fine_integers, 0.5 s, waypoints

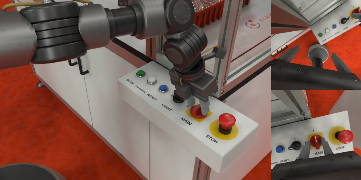R 719 -9 23, 24 13 -96, 70 -71 8, 37. L 523 179 186, 0 0 -100, 0 -100 0, 110. Camera 617 -609 573, -8 77 -64, 100 7 -3
71932,-864,2337,-28428,-11896,-4267,3667,52263,17911,18562,31414,11,-5,11000

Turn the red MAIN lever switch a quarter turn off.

71960,-802,2304,-28422,-11903,-4280,2867,52240,17921,18583,31414,11,-2,11000
